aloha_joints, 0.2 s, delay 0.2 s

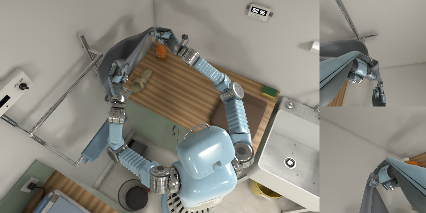R joints 84 35 -34 79 40 -49 140, 712 50 1515, 28 94 18, 93 -23 -27, 0, tips 14 79 126, 19 92 128, 6 91 127, -9 64 58, -22 62 51. L joints 47 40 20 124 45 -76 132, 544 221 1516, 42 -81 41, -90 -34 26, 0, tips 15 -81 126, 25 -91 127, 6 -93 128, -10 -64 58, -22 -62 51. Torso joints 518. Camera -141 201 2327, 47 -9 -88, -25 -97 -4
[0.815, 0.704, 0.341, 2.167, 0.786, -1.319, 2.301, 0.00, 0.015, -0.081, 0.126, 0.025, -0.091, 0.127, 0.006, -0.093, 0.128, -0.010, -0.064, 0.058, -0.022, -0.062, 0.051, 1.470, 0.604, -0.595, 1.373, 0.694, -0.856, 2.439, 0.00, 0.014, 0.079, 0.126, 0.019, 0.092, 0.128, 0.006, 0.091, 0.127, -0.009, 0.064, 0.058, -0.022, 0.062, 0.051, 0.518]

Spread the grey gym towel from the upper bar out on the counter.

[0.923, 0.547, 0.122, 1.918, 0.663, -1.212, 2.290, 0.00, 0.019, -0.103, 0.115, 0.022, -0.078, 0.122, 0.005, -0.078, 0.121, -0.010, -0.065, 0.057, -0.021, -0.062, 0.051, 1.483, 0.569, -0.613, 1.031, 0.703, -0.710, 2.375, 0.00, 0.019, 0.103, 0.116, 0.021, 0.077, 0.122, 0.005, 0.079, 0.122, -0.010, 0.064, 0.058, -0.021, 0.062, 0.051, 0.517]
